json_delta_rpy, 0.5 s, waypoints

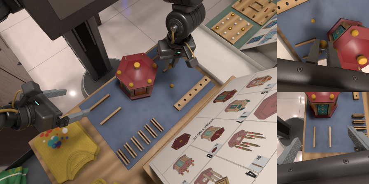R 426 -250 268, 0 67 -74, 97 17 15, 109. L 519 100 219, 1 0 -100, -54 -84 0, 17. Base. Camera 666 -185 703, -28 23 -93, 67 74 -1

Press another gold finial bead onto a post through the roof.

{"right": {"position": {"x": -0.1, "y": -0.1, "z": 0.2}}, "left": {"position": {"x": -120.6, "y": -17.0, "z": -1.0}, "rotation": {"roll": 0.0, "pitch": -0.3, "yaw": -26.6}, "grip": 0.00}}
